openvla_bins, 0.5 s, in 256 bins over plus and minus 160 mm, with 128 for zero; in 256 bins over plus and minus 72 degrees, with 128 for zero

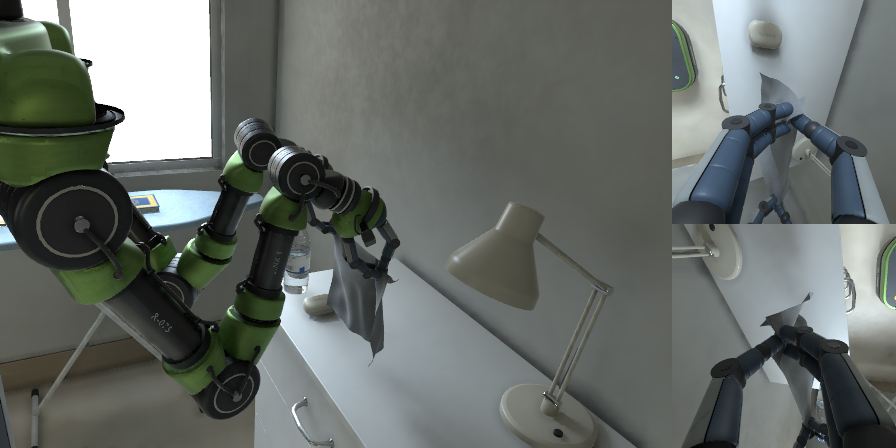R 69 75 909, 29 80 53, -92 37 -7, 0, tips 0 -10 145, 12 4 147, -12 5 146. L -14 4 1061, 28 80 53, 85 -47 25, 0, tips 0 16 144, 12 1 144, -12 2 145. Camera 1633, 8 -92 -39

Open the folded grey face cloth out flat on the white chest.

146 182 163 128 129 128 0 128 128 128 128 128 128 128 128 128 145 182 163 127 128 128 0 128 128 128 128 128 128 128 128 128
